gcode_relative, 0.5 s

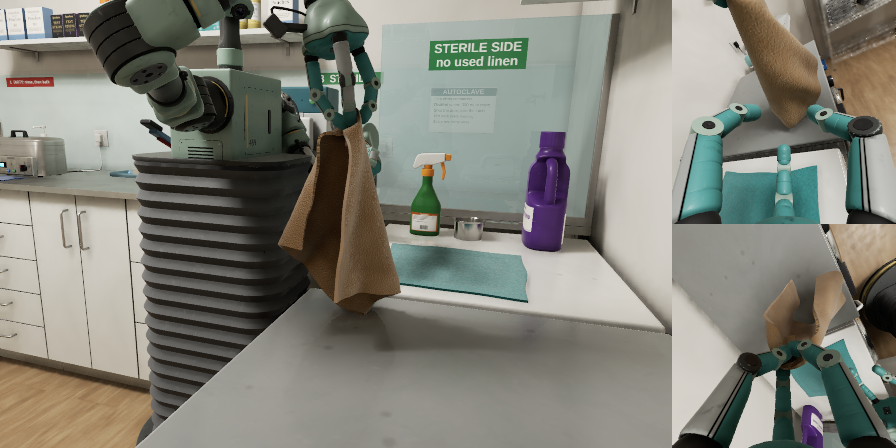R 478 -478 1154, 26 -10 -96, -40 90 -20, 6, tips 0 3 145, 8 7 148, -17 8 144. L 433 -271 1029, 22 -92 -34, -97 -24 0, 59, tips 0 38 147, 33 -19 147, -33 -19 147. Camera 655 -1090 1142, -29 93 -21, 95 30 2

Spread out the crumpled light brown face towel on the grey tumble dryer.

T1 G91 G1 X0.6 Y0.0 Z0.0 A0.0 B0.0 C0.0 S16.9
T2 G91 G1 X0.0 Y0.0 Z0.0 A0.0 B0.0 C0.0 S59.8
